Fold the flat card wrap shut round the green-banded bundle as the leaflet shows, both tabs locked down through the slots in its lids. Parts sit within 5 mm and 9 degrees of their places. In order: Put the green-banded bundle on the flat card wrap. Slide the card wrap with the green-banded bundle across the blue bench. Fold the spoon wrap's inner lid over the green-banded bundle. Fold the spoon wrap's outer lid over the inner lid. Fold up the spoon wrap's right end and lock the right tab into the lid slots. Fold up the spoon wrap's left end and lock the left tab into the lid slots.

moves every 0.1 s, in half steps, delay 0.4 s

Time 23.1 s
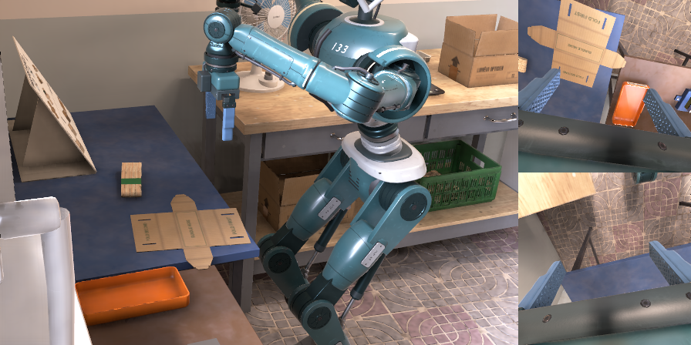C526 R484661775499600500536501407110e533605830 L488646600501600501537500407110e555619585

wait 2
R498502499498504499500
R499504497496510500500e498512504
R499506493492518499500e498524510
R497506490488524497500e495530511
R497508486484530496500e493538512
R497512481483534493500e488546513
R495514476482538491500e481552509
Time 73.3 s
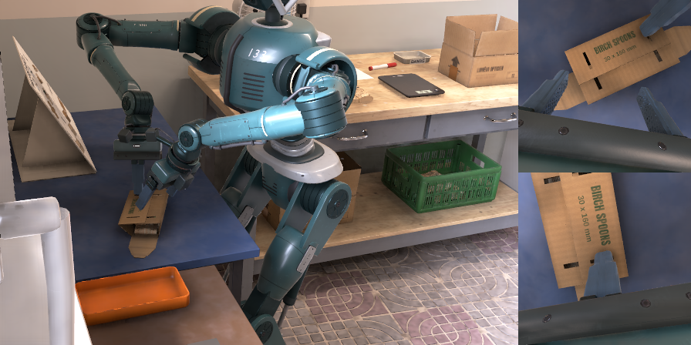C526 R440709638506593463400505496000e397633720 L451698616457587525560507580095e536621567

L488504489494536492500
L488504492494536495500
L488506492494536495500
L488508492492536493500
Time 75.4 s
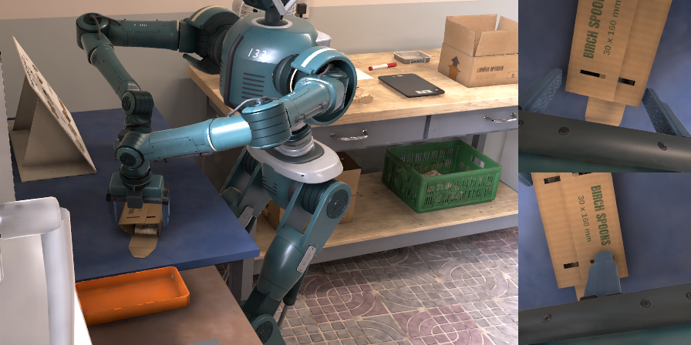C526 R440709638506593463400505496000e397633720 L445712611500596529600499502106e510632574

R517498502 L511502502500500497490
R520500502e502494489 L514502502500500497490
R518502500 L514504502503500497490e504492498
R517502499 L511502502503500497490e500492500
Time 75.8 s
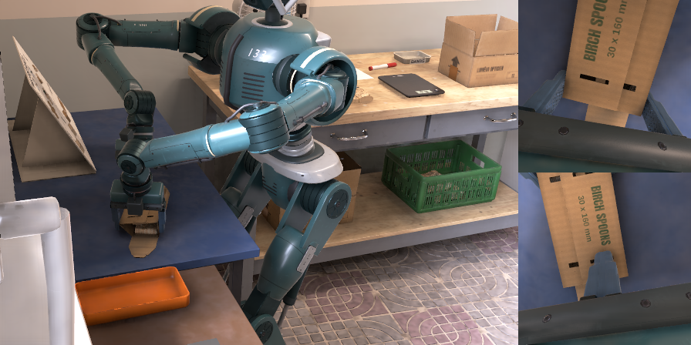C526 R441709638505593463400504497000e397633719 L445715611499596529600500502088e510634574

R511504499 L508502499500500497490e500494500
R507506498 L504502498500498497490e500500500
L501500498500500497490e500502500
R497506500 L498500499500500500490
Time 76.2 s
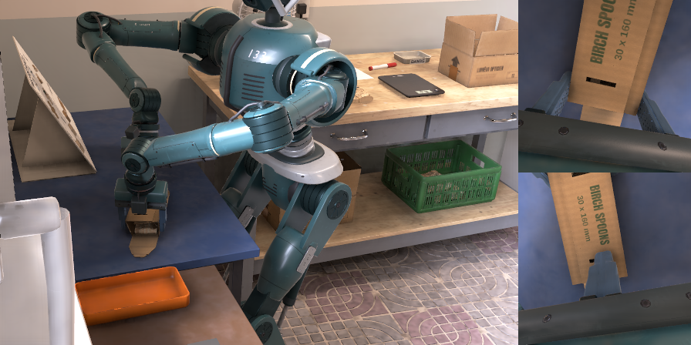C526 R445707639505593463400505497000e398632717 L447715611499596529600501502075e512633573

R497506500 L500500500500500500500
hold
hold
R498484514510500501500
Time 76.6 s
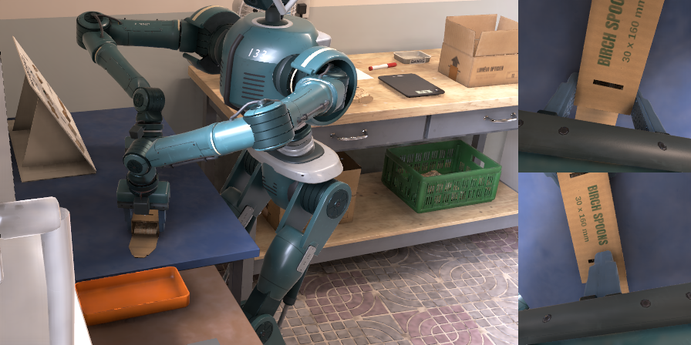C526 R447707638506593463400505497000e398631716 L448715611500596529600499503061e512632573

R495466533517498502500
R479464554521492503500 L497500503500492500500
R462480571524486505500 L495500506500482500500
R454496580526484507500 L492500509500478500500
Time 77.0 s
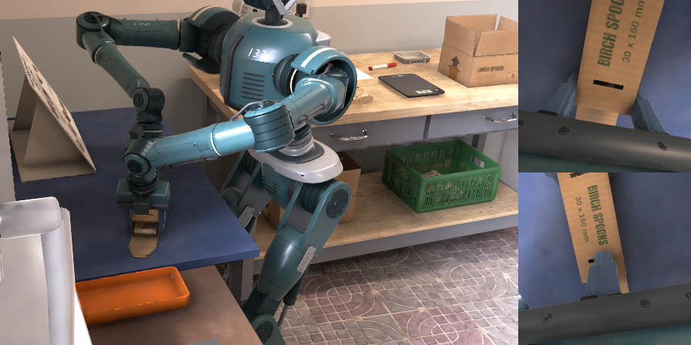C526 R447707638506593463400505497000e398631716 L448715611499596529600500503061e512632573

R454508582526484507500 L492500509500476500500
R459524581527484505500 L492500509500476500500
R462538576526484507500e499502528 L493500508500480500500
R469554571527484508500e499508507 L496500505500488500500
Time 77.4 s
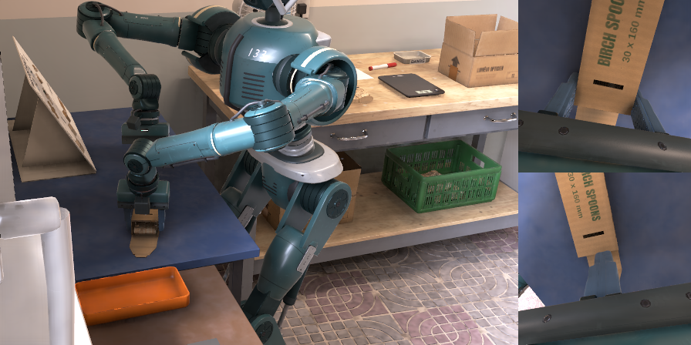C526 R443701649505597477400503492000e397625722 L448715612498596529600500509061e512632573

R477558562526484507500
R487540536517490505500
hold
hold
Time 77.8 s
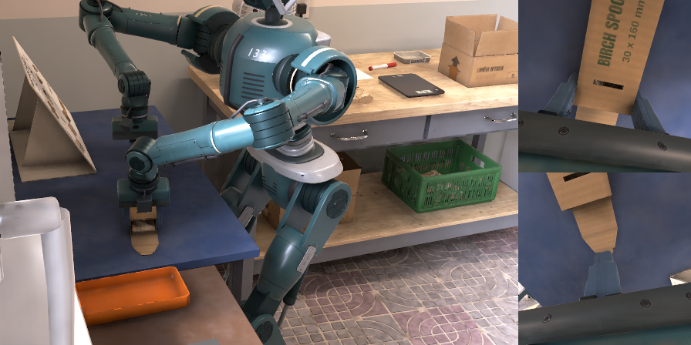C526 R434706666502600496402501481000e397625731 L446715614493596528597500525061e512631573

R500500500
R500504500
R503520500503500500500
R505534497507502501500
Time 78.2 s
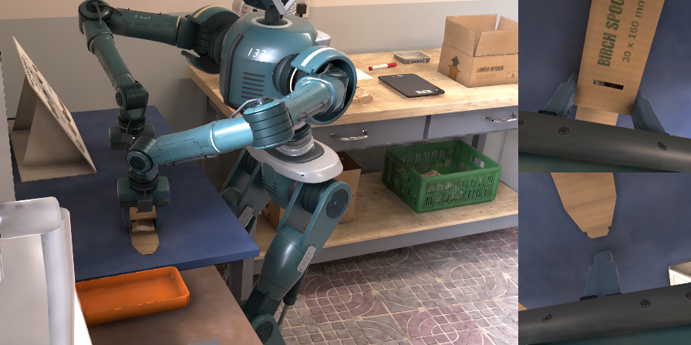C526 R431714674499600508403501474000e396627730 L446715614493596528596500527061e512631573

R505530491
R505516486
R504506477
R505506470
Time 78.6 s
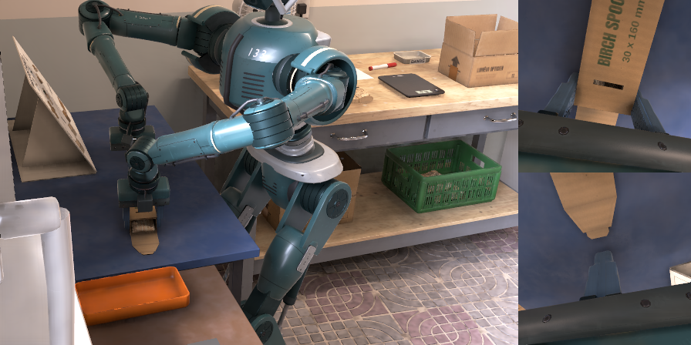C526 R431716674498600509403501474000e396628729 L446715614493596528596500527061e512631573

R505504470 L498500499
R503502481
R502500489
R502498489
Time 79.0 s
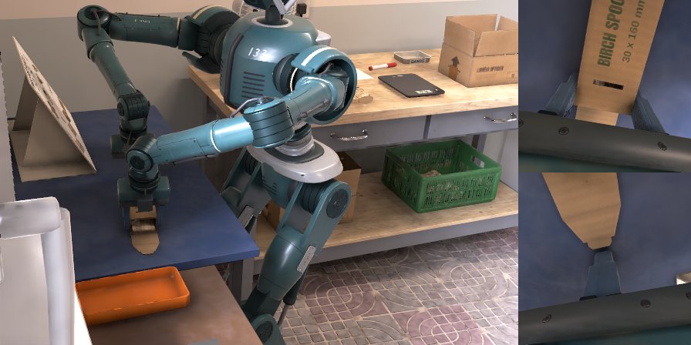C526 R432719673498599513403501475000e397630724 L446715615493596527596500526061e512631573

R503496487
R502494486
R505492483
R504492480
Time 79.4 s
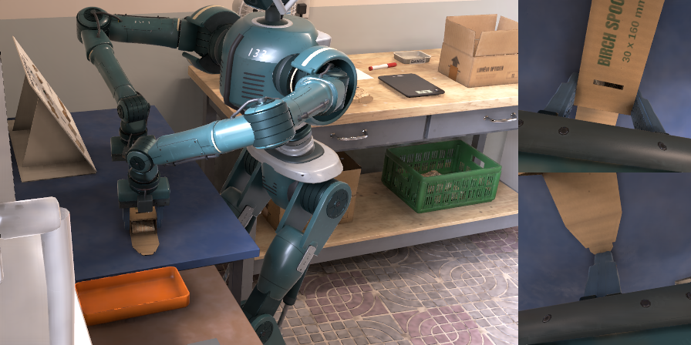C526 R432719670498599513403501475000e397630722 L446714613493596527596500526061e512631573

R505496476
R504500474
R504504474
hold
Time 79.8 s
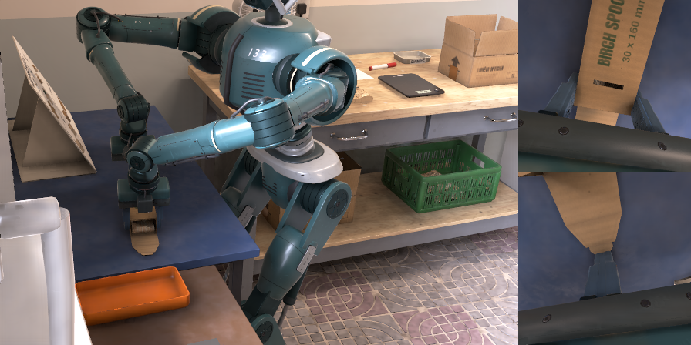C526 R432719670498599514403501475000e397630721 L446714613493596527596500526061e512631573

R503490479489498498500
R503478484481498497500
R497480503477500496500
R491496535481502494500e494498580
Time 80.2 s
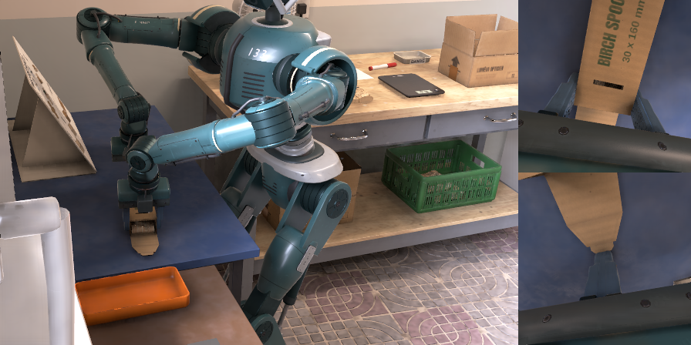C526 R433718669497599515403501475000e397630719 L446714612493596526596500526061e513630573

R492500530487500497500e496494563
hold
hold
hold
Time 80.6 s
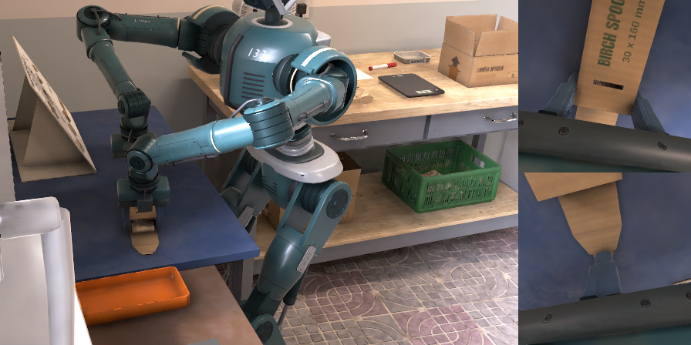C526 R433716668499600507403501475000e397629724 L446715614493596528596500526061e512631573

R499510507509500502500
R499518513517500505500
R502520507
R501514496507500501500
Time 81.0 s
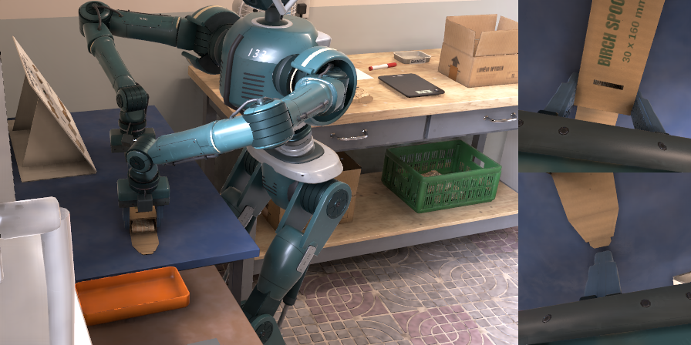C526 R432716672500600501403500475000e396629732 L446715614493596528596500526061e512631573

R503508484
R505504473500500500500
R507504471
R504504480
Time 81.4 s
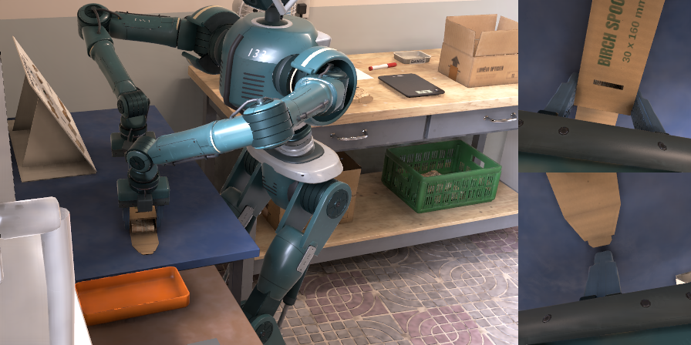C526 R432719673498600509403501475000e396630727 L446715614493596528596500526061e512631573

R503502484
hold
hold
R502500486
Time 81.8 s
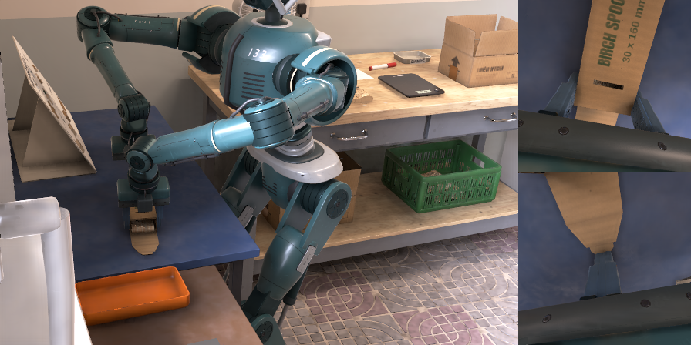C526 R432719671498599512403501475000e397630723 L446714613493596527596500526061e512631573

R502498486 L498502511
hold
R503496487
R503494487
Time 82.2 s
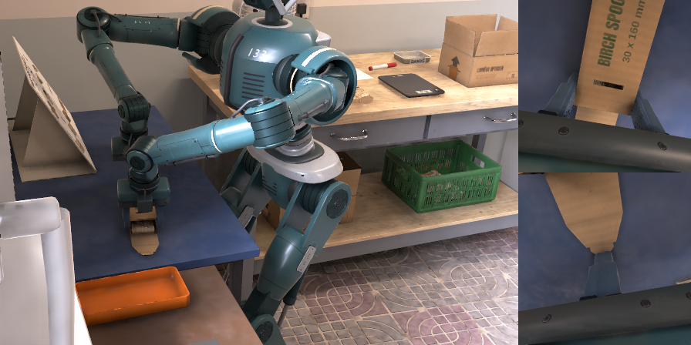C526 R433719670498599512403501475000e397630722 L446714613493596527596500526061e512631573

R503492484
R503492484
R503494481
R504498477
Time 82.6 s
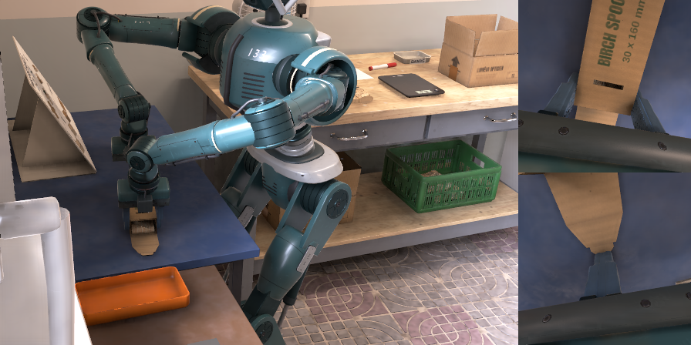C526 R433719670498599512403501475000e397630721 L446714613493596527596500526061e512631573

R503504484
R502504491
hold
R502492501497500500500
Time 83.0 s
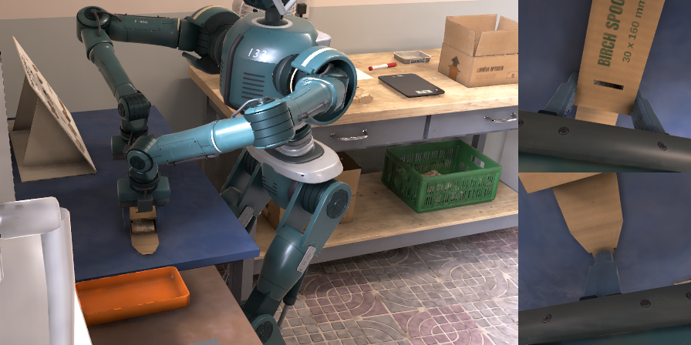C526 R433718668498599511403501475000e397630721 L446714614493596527596500526061e512631573

R499484507494500500500
R493486523489500498500
R491494537486500495500
R494500532490500496500
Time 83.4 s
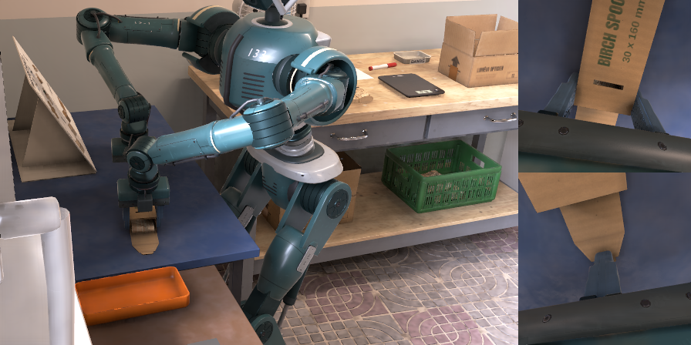C526 R433718666498599510403501475000e397630719 L446715614493596528596500526061e512631573

R498500511496500499500
hold
hold
hold
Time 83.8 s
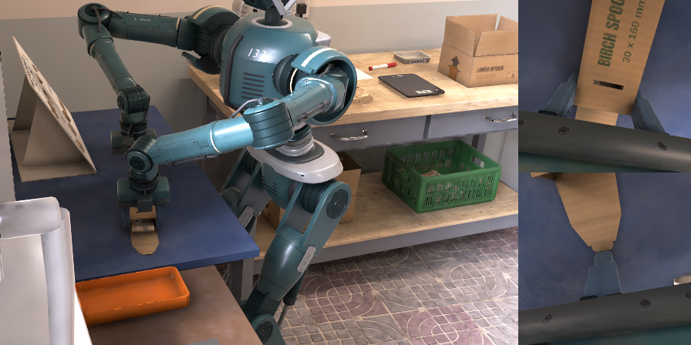C526 R432716671500600502403501475000e396629729 L446715614493596528596500526061e512631573

R500500500500494500528
R500500500500456500500e501490496
R500500500500416500500
R500500500500396500500
R500500500500392500500
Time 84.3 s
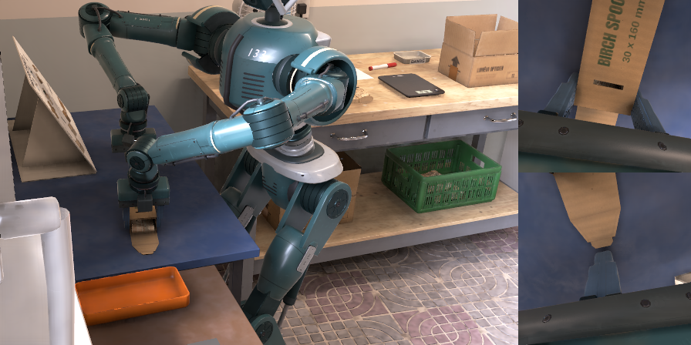C526 R432716672500600501403501475000e396629732 L446715614493596528596500526061e512631573

R500500500500390500500e501488496
R500500500500390500500
R500500500500392500500
R500502497500398500500e502488489
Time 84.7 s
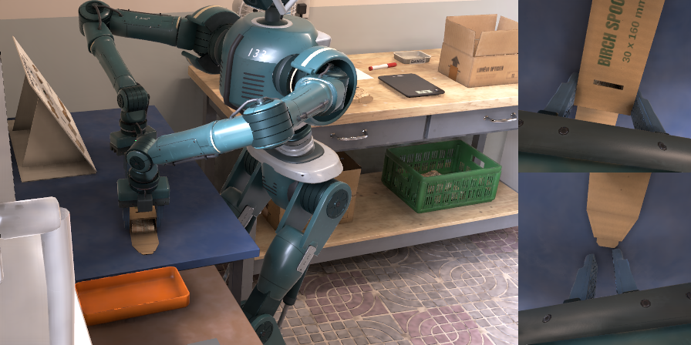C526 R432716673500600501426501432026e396628731 L446715614493596528596500526061e512631573

R503510481496434499500
R506516466490472499500
R507518471491496498500
R503514484
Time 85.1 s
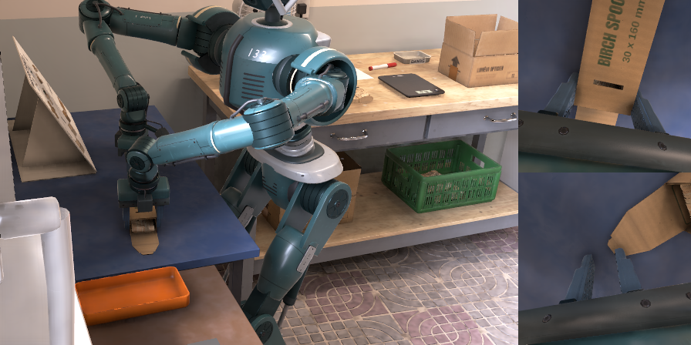C526 R431716674499600500496500400028e397626730 L446715614493596528596500527061e512631573

R503508487
R506504478502500501500
R504502480511500502500
R503500487520500504500
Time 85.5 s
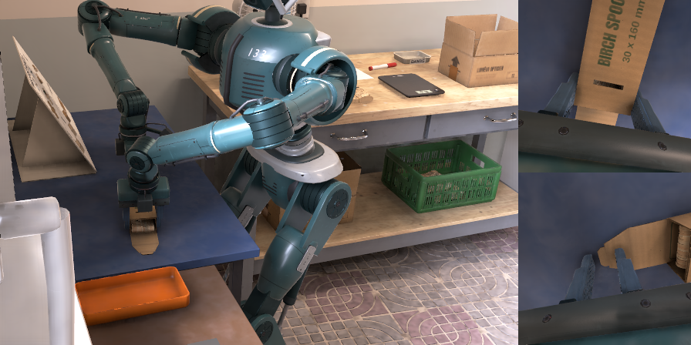C526 R431719669500600496525496403028e397627726 L446715614493596528596500526061e512631573

R501500490524500505500
R501498490523500507500
R502500491517500505500
R504502490509500502500
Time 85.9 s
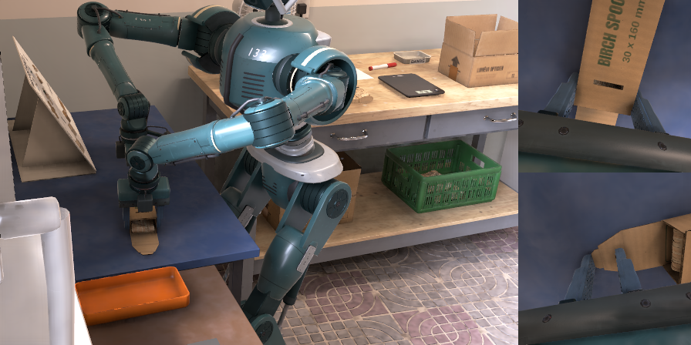C526 R432719667499600500525500403029e397627722 L446714614493596527596500526061e512631573

hold
hold
R501504496
hold
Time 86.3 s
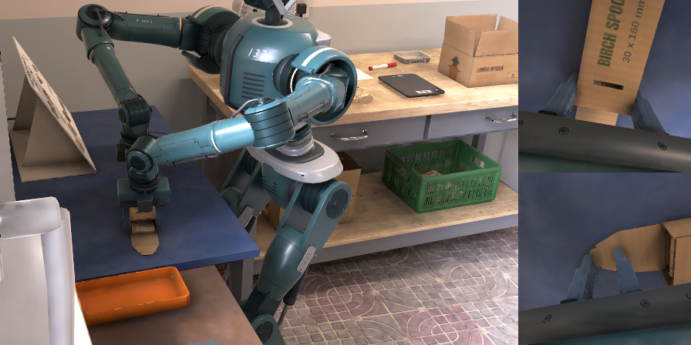C526 R432718666495599516525517405026e400626711 L446714614493596527596500526061e512631573

R500502497497500500508
R499502502484500497500
R497500503470500492500
R494502519465502491500
R493502526468502491500
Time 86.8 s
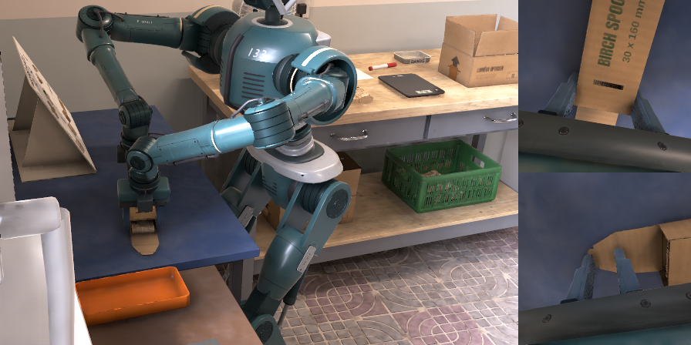C526 R433718665494598517525518405027e400626709 L446714614493596527596500526061e512631573

R496502520480500496500
hold
hold
hold
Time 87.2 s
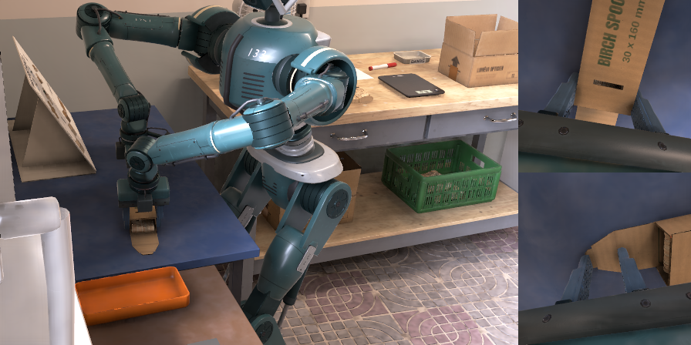C526 R432718666498600501525501403034e397627721 L446715615493596528596500526061e512631573

R501504496503500500500
R502508491
R505506486
R507504480e504496471
